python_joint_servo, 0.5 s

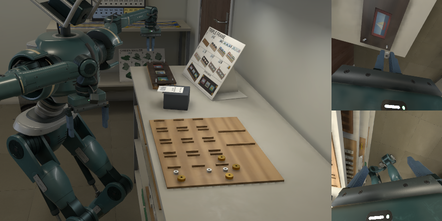R joints 118 72 -100 131 -73 97 -95, 320 -273 939, 0 0 -100, -44 -90 0, 110. L joints 76 120 -77 45 -86 96 -126, -24 798 920, 0 0 -100, -78 -62 0, 14. Torso joints 282. Base. Camera 1050 -1239 1513, -39 83 -39, 90 44 3
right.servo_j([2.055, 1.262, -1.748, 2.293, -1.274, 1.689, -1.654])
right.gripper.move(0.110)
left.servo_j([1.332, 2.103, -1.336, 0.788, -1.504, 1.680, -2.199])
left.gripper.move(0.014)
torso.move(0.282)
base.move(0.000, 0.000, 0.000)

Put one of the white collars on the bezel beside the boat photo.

right.servo_j([2.056, 1.262, -1.749, 2.293, -1.274, 1.690, -1.655])
left.servo_j([1.483, 2.087, -1.497, 0.771, -1.542, 1.601, -2.218])
left.gripper.move(0.008)
